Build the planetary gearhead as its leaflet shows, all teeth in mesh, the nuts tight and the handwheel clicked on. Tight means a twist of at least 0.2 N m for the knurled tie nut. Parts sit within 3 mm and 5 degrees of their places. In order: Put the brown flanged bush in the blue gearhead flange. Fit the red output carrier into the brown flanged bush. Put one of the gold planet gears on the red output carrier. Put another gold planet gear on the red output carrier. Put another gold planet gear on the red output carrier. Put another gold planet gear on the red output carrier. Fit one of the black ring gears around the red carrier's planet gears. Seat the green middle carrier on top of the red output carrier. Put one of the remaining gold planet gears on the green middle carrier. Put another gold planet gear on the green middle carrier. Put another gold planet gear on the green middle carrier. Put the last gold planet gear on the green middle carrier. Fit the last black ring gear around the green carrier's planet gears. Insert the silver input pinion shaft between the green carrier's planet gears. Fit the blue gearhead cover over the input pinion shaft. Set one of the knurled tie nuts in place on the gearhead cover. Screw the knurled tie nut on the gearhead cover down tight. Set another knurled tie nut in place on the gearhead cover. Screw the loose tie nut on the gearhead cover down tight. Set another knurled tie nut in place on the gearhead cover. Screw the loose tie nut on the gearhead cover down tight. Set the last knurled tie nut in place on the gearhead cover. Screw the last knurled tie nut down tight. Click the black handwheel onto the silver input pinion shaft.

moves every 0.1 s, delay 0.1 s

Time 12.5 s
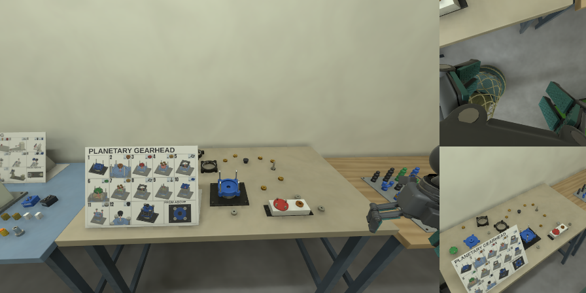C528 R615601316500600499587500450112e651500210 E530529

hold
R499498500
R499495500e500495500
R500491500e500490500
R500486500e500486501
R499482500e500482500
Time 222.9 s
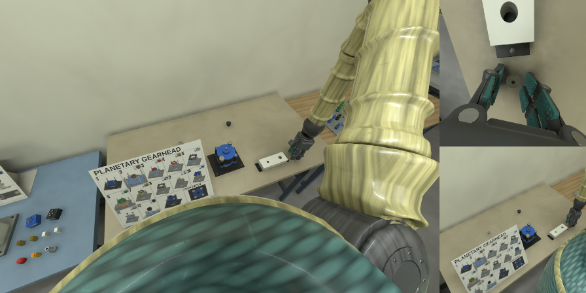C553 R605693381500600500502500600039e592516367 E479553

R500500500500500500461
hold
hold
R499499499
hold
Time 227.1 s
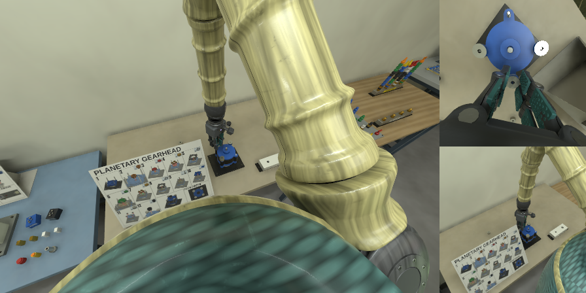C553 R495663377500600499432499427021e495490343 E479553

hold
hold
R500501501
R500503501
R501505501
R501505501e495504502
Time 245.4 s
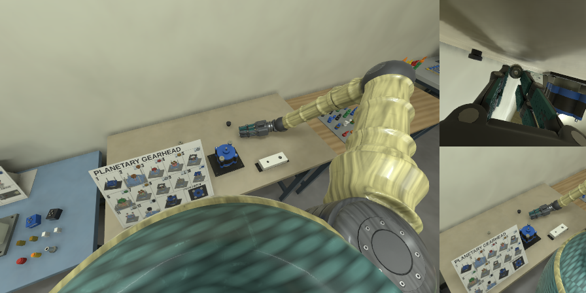C553 R534688418404526499501500400023e624571364 E479553

R499502499
R499501500
R500501500
R500501499
R499501499
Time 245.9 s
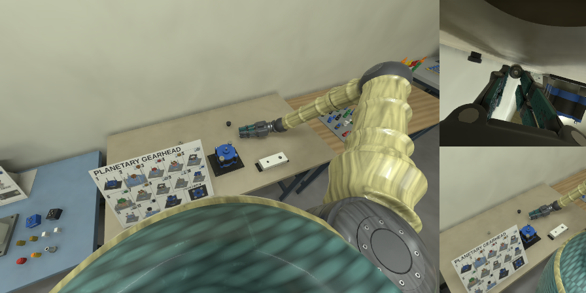C553 R534689418404526499501500400023e623572365 E479553

hold
R499500500
R500500500
R500501499
hold
R499499500
hold
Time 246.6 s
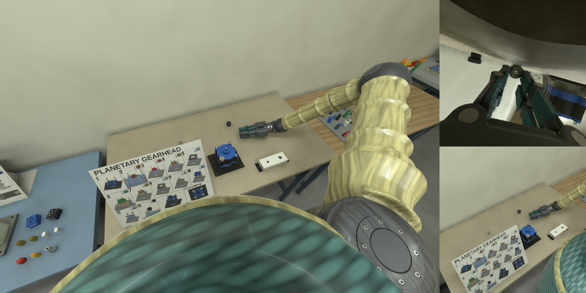C553 R534690418403526499501500400023e623572365 E479553

hold
R500500499
hold
hold
R499500499500500500516
hold
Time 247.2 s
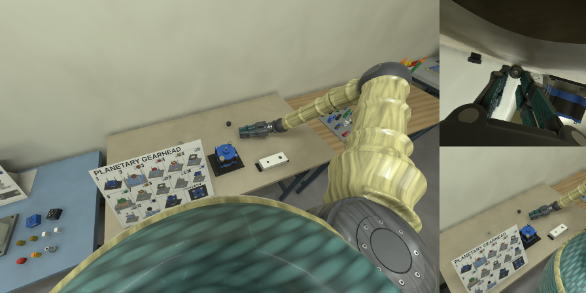C553 R534690418404526499501500400023e623572365 E479553

hold
R500499500
hold
hold
R499499499500500499500
R498499499500500496500
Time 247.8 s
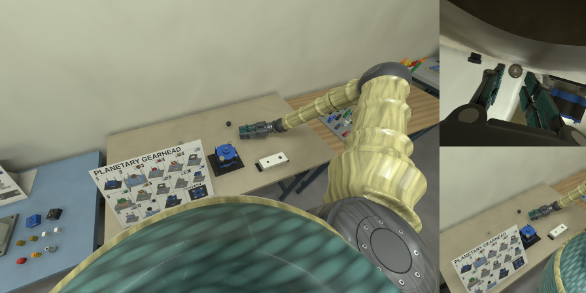C553 R534690418404526499501500400040e623572365 E479553

R497498500500500492500
R496497500500500488500
R496497499500499485500
R496497500500499483500
R495497500500500482500
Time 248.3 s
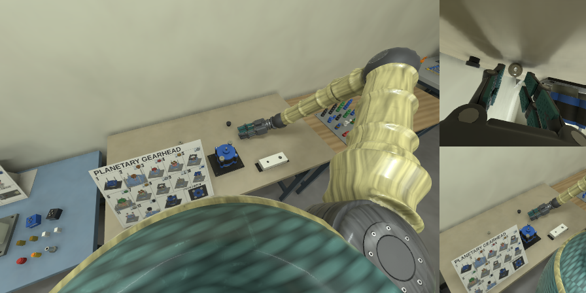C553 R532689417411545498502499400040e621563366 E479553

R495498500500500482500
R496498500501499482500
R495498500501499483500e459462513
R495499500500500483500e450461514
R495500500500500482500e446464513
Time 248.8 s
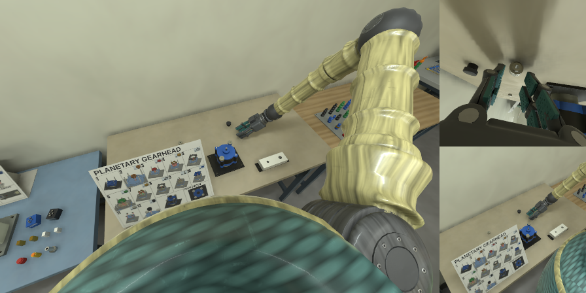C553 R531688418429571499502500400040e606543371 E479553

R495500500500499482500
R495500499500499482500
R495501499500500482500
R495502500500500482500
R494502500500500482500
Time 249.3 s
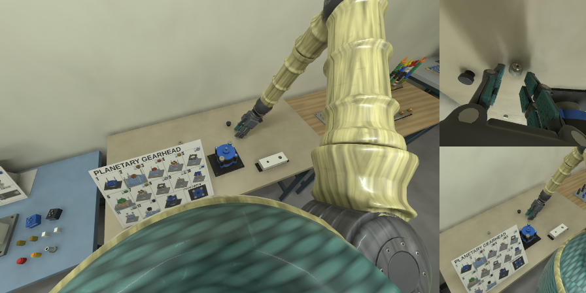C553 R529689418456590499502499400040e576526377 E479553

R494502499500499482500
R495503499500499482500
R495504499501500483500
R495504500501500483500
R496504499500499483500
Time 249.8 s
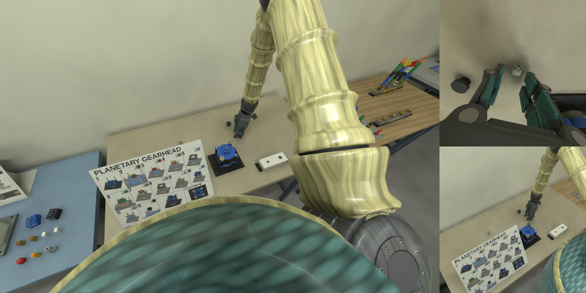C553 R528690418486599499502500400040e535520376 E479553

R495504499500499483500
R496504499500500485500
R497504499500500489500
R498503499500500494500
hold
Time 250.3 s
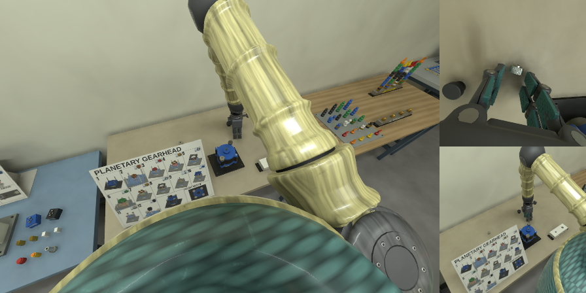C553 R527692418511599499503499400040e497527368 E479553

R500500499500500499500
hold
hold
R500501500
R502503500500500500460
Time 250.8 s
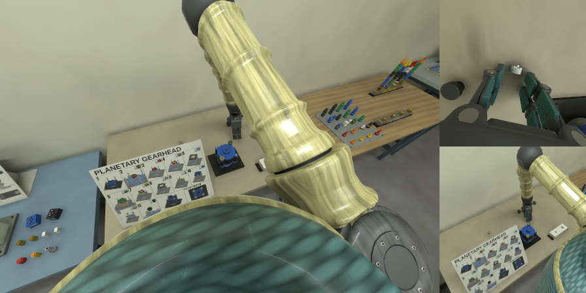C553 R526692418513599500502499400040e493528367 E479553

hold
R501501500
R500500500
hold
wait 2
R500497500500500503500
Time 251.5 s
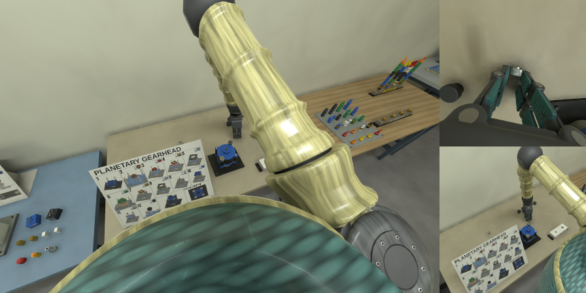C553 R527693418513599499502499400023e493529368 E479553

R501494500500500507500
R503492500500500512500
R503492500499500515500
R503492499499500517500
R502493500499500518500
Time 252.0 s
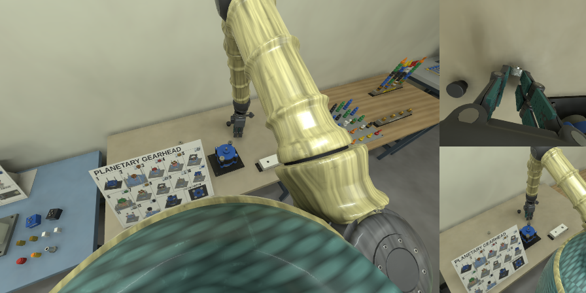C553 R527690418498600499502499400023e514522373 E479553

R502494500500500518500
R503494500500500518500
R503494500500500518500
R503495500499500517500
R503497500499500517500e572519497
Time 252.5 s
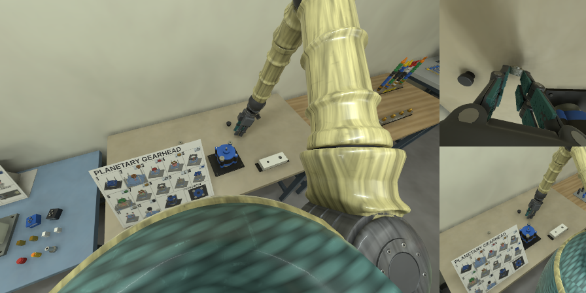C553 R528687418466594499503500400023e558520377 E479553

R503497499499500517500
R504498499500500517500
R504499499500500518500
R504499500500500518500
R504500500499500518500
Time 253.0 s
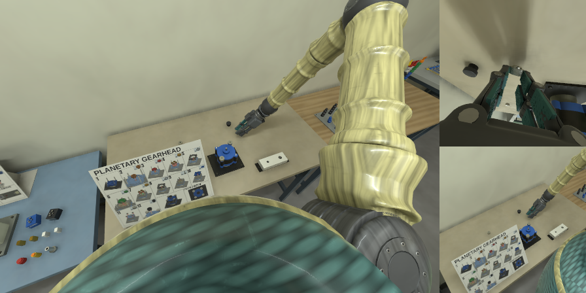C553 R530686418438579498503499400023e592532374 E479553

R503501499499500517500
R503501500500501517500
R504502499500501517500
R505503499500500517500
R504504500499500517500
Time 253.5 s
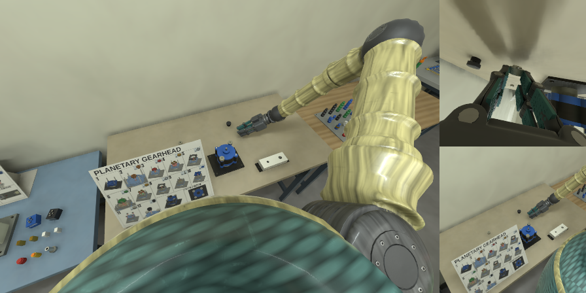C553 R532686418417555497503499400023e613550369 E479553

R503504499499500517500
R503504499500500514500
R502504499500501510500
R501502499500501505500
hold
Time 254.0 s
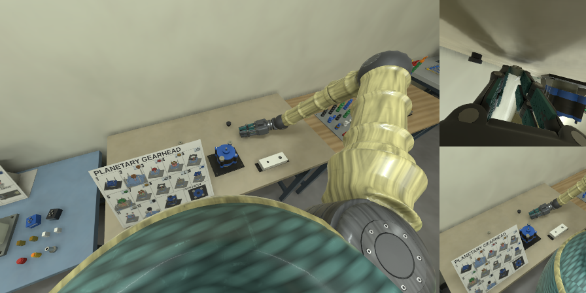C553 R534689418405531497503499400023e619566367 E479553

hold
hold
R499501500
R499502500
R499502499
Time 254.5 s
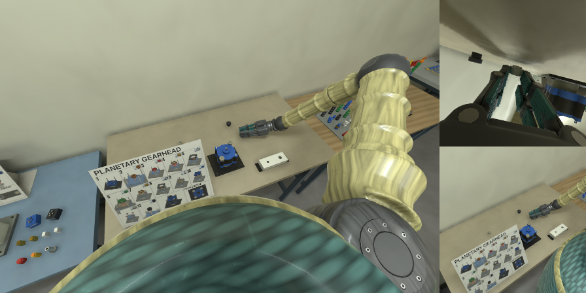C553 R534689418405530498502499400023e620567367 E479553

R499501499
R500501499
hold
R499500500
R499500500
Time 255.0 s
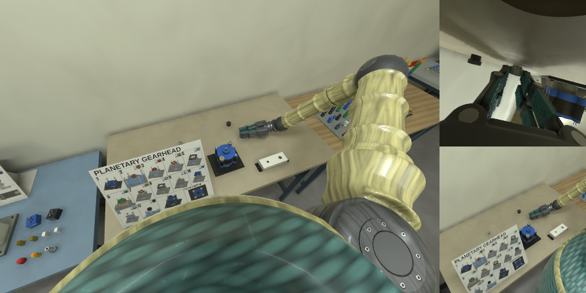C553 R534690418405530497502499400023e619568368 E479553

R499501500
hold
R499500499
R500499499
hold
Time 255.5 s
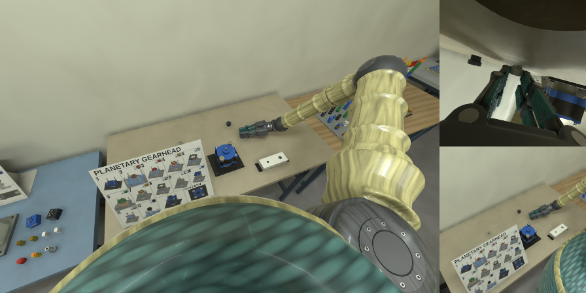C553 R534691418405530497502499400023e619569368 E479553

hold
hold
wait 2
R499500500500500500517
hold
hold
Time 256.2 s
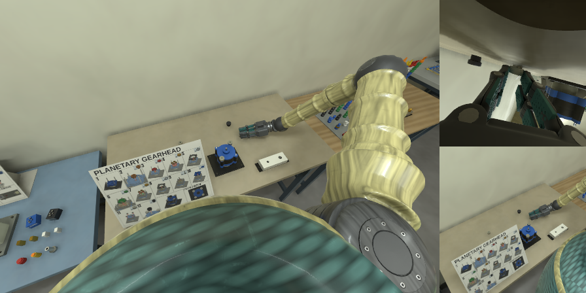C553 R534691418405530497502499400031e619569368 E479553

hold
R500497499500500498500
R500494499500500495500
R500491499501499491500
R500491499501499486500
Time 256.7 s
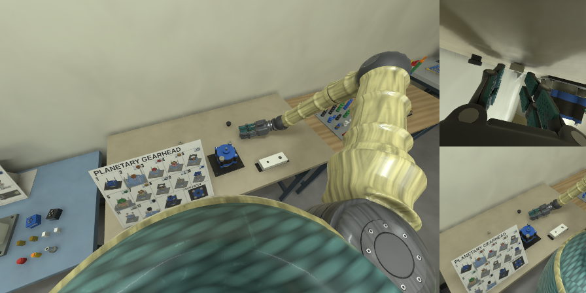C553 R534689418406535497502499400040e619566367 E479553

R500491500500500483500
R500492500500500481500
R500492500500500481500
R500493500501500482500
R500494499501499481500
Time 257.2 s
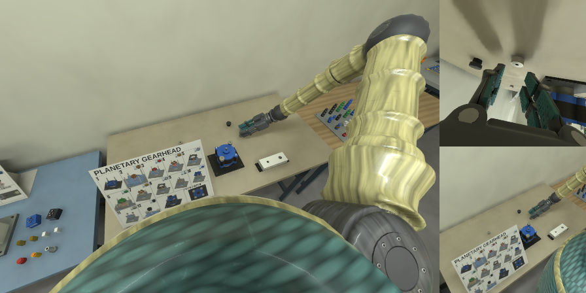C553 R535685418422562498502499400040e612546369 E479553

R500495499500500481500
R498495500500502482500
R498496499500506483500
R498497499499509484500
R499498498499511486500
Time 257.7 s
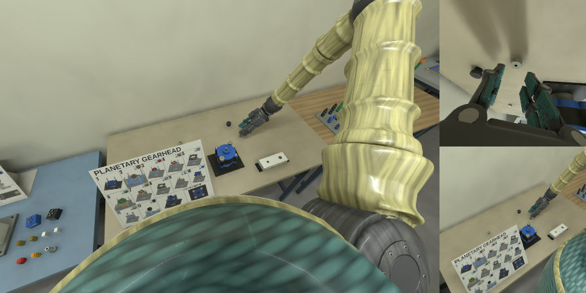C553 R535683418446584502496500400040e592526372 E479553

R498498499498512487500
R498499499498513487500
R497499499498514488500
R496499499497514488500
R497500499496513488500
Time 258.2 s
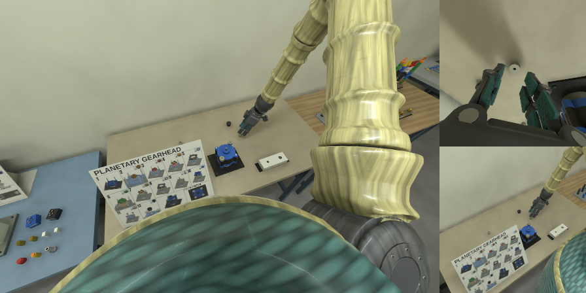C553 R535682417468594509472499404040e569515373 E479553

R496501500495512488500
R496502500495512488500e418501497
R496503500494510488500e418508494
R497504500494508488500e420515492
R497505501495505489500e427520491
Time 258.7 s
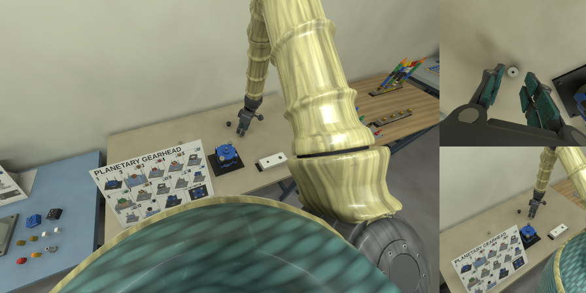C553 R533683418491600504451499413040e528513372 E479553

R497504501496502493500e448518492
Re474509495
R500500500500500499500
R501499500
hold
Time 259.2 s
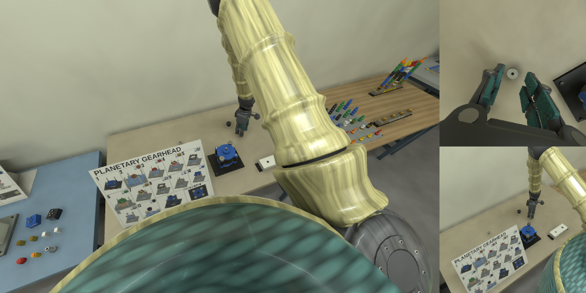C553 R532684418500600500448500414040e505520369 E479553

R499503500
R500510500
R502516500
R502518500499500499500e503515508
R500515500e502512506
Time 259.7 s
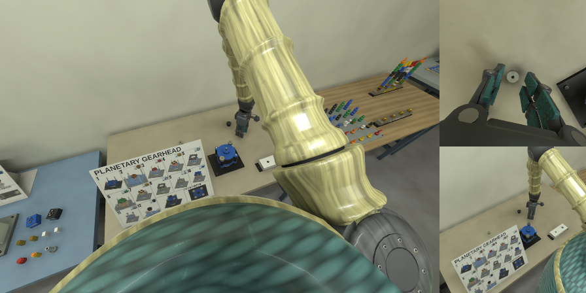C553 R533689418500600499448499414040e506523371 E479553

R499510500e502508504
R500506499e502505503
Re501501501
hold
hold
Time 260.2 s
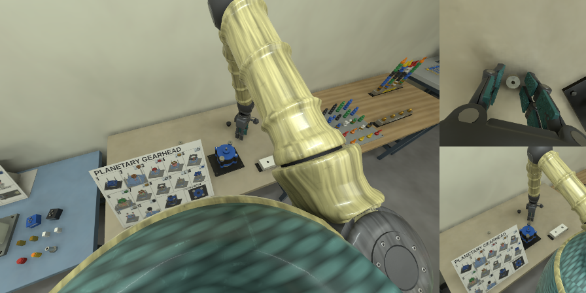C553 R533693418501600499448500414040e507527373 E479553

R499499500500500500460
hold
hold
hold
hold
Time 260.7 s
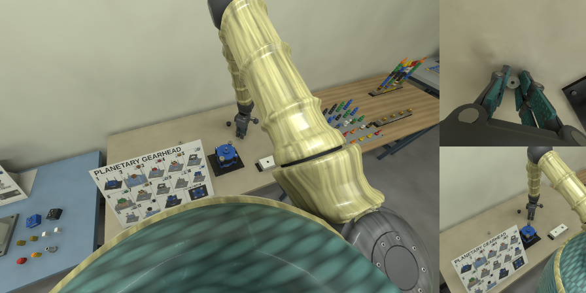C553 R533693418501600499448499414021e507527373 E479553

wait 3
R500492499
R499483498
R493473492500501500500
R486466484500503500500
R480463478500504500500
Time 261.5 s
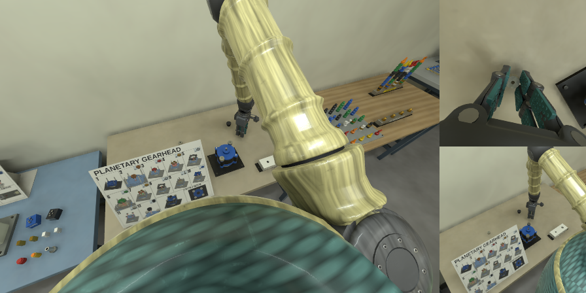C553 R532687417501600499448499415021e505521369 E479553

R477464474500504500500
R475464473500505500500
R475465473499505500500
R475467472499504500500
R474471471499504500500
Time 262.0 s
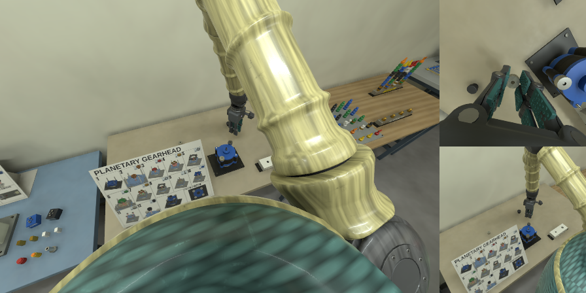C553 R520667403501600500441500419021e493503353 E479553

R472479470499504500500e486478470
R471488468499504500500e494481477
R470496467499504501500e497484482
R469501467500504501500e497488486
R474506473500503500500e496496492
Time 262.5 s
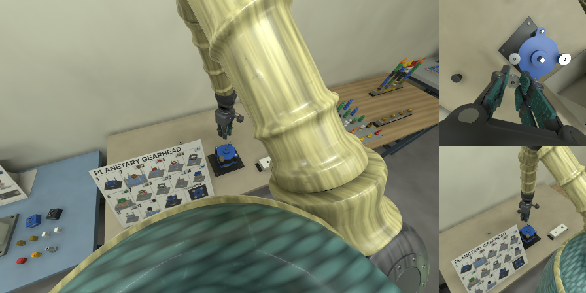C553 R504657387500600500435500424021e485491337 E479553

R481511480499502500500e496503499
R490515489e500507507
R497513497500501501500e503507510
R500508500
hold
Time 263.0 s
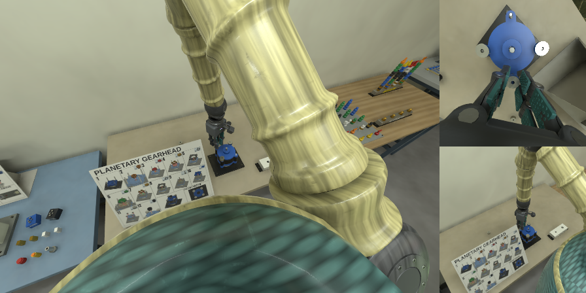C553 R496663377500600499432500427021e484492337 E479553

hold
hold
hold
R500502500
R499503499
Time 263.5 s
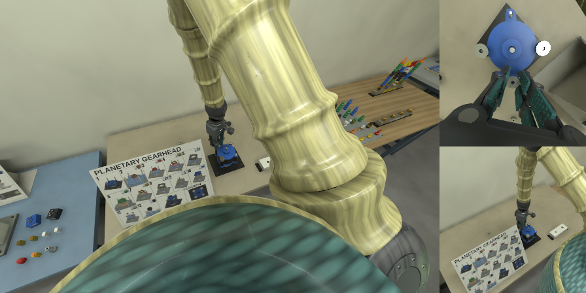C553 R496663378500600500432500427021e485493338 E479553

R499504499
R499504499
R500504500
R500504500
R500504500
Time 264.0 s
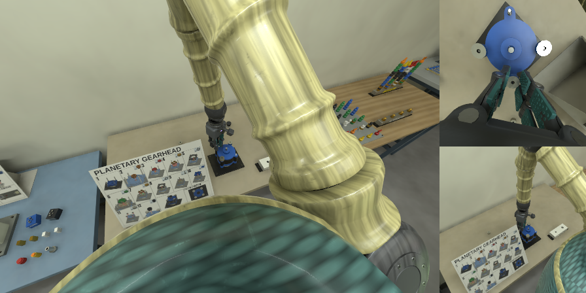C553 R496665377500600499432500427021e485494339 E479553

R500503500500503500500
R500502500500519499500
R499501500500536499500e477508489
R499501500500544499500e484506492
R499501500500546500500e491503495
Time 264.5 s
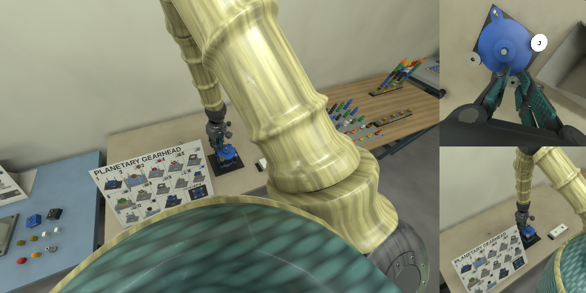C553 R496667378500600499414500448021e481496338 E479553

R499501500500545500500e496502498
R499501500500545499500e500500501
R499501500500545499510e503499502
R499501500500530500507
R499500500500512500500
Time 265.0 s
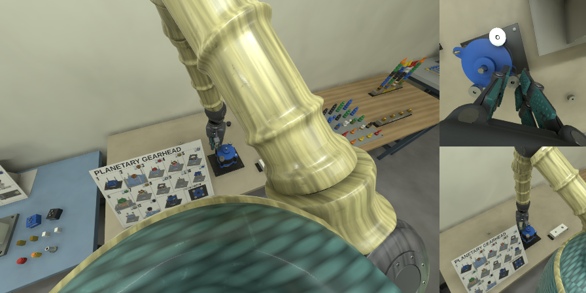C553 R496667377501600499405501531021e479497337 E479553

hold
hold
hold
hold
hold
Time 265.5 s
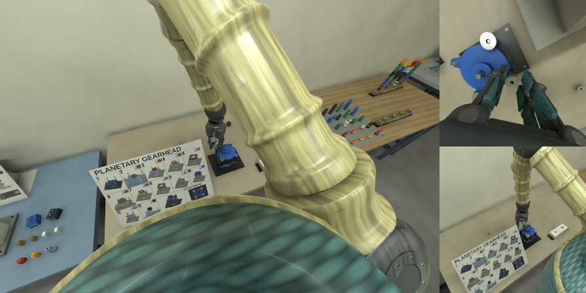C553 R496667377501600499409501540028e478497337 E479553

R494500490e509494503
R490500482e513491503
R496500486
R504500494
R509500507
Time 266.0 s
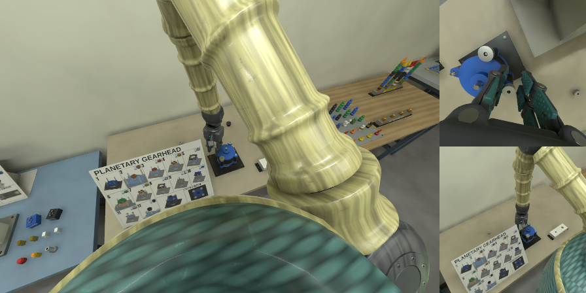C553 R493667373501600499408501540028e481495338 E479553

R511500519
R513500524
R512499523
R504499515
R496500506
